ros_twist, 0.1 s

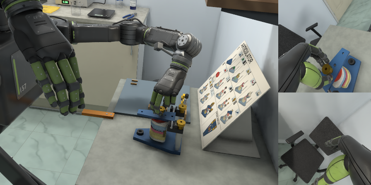R 356 -310 379, 0 0 -100, 86 -51 0, 96, tips 15 -12 123, 21 106 124, 4 106 125, -13 107 122, -28 104 102. L 508 85 130, 0 -1 -100, 38 92 -1, 27, tips 15 -25 124, 24 -69 125, 6 -67 126, -10 -43 56, -22 -42 51. Base. Camera 583 -726 645, -16 85 -49, 97 22 7

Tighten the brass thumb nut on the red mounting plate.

right_twist: {linear: {x: 0.000, y: 0.000, z: 0.000}, angular: {x: 0.00, y: 0.00, z: 0.00}}
right_gripper: {position: 0.096}
right_thumb: {thumb_x: 0.000, thumb_y: 0.000, thumb_z: 0.000}
right_index: {index_x: 0.000, index_y: 0.000, index_z: 0.000}
right_middle: {middle_x: 0.000, middle_y: 0.000, middle_z: 0.000}
right_ring: {ring_x: 0.000, ring_y: 0.000, ring_z: 0.000}
right_little: {little_x: 0.000, little_y: 0.000, little_z: 0.000}
left_twist: {linear: {x: -0.001, y: -0.004, z: 0.006}, angular: {x: -0.02, y: -0.01, z: 1.13}}
left_gripper: {position: 0.028}
left_thumb: {thumb_x: 0.000, thumb_y: 0.000, thumb_z: 0.000}
left_index: {index_x: 0.000, index_y: 0.000, index_z: 0.000}
left_middle: {middle_x: 0.000, middle_y: -0.014, middle_z: 0.000}
left_ring: {ring_x: 0.000, ring_y: 0.000, ring_z: 0.000}
left_little: {little_x: 0.000, little_y: 0.000, little_z: 0.000}
cmd_vel: {linear: {x: 0.000, y: 0.000}, angular: {z: 0.00}}
